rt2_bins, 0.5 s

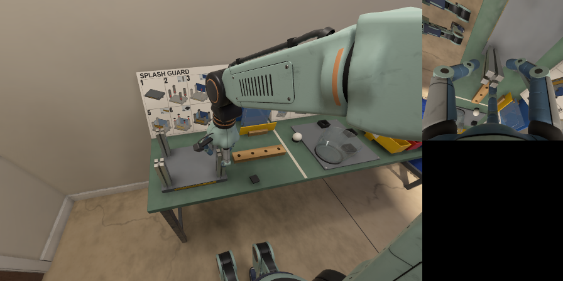R 366 96 149, 3 0 -100, 100 0 3, 55, tips 0 -35 146, 31 18 146, -31 18 147. Base. Head -12 48. Camera 61 194 574, 65 -14 -74, -21 -98 0

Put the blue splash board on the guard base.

0 134 121 178 127 133 126 156 128 128 128 128 128 128 128 128 128 128 128 128 128 128
